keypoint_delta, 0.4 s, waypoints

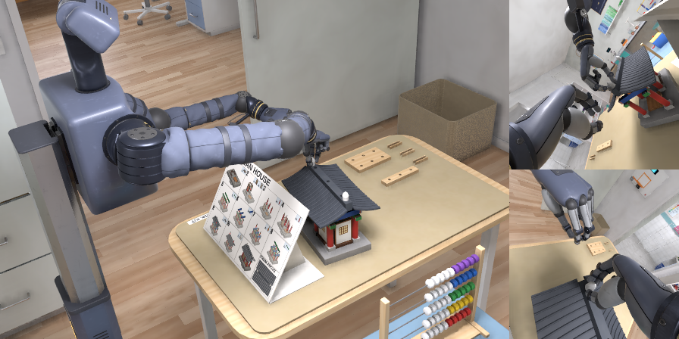R 89 1024 1600, 4 100 2, 44 -3 90, 12, tips 15 33 124, 23 60 125, 6 59 125, -10 40 63, -21 39 57. L 40 1015 1716, 61 77 -17, -50 55 67, 16, tips 15 -31 125, 24 -62 125, 6 -62 125, -10 -41 66, -22 -39 60. Base. Camera 1263, -5 55 84, 100 9 0

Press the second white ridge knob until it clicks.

R501497500505499510494500489t501508498i499495499m500495498r500500495l500501497 L500500500497502503502497497t500500500i500500500m500500500r500500500l500500500 B500500500
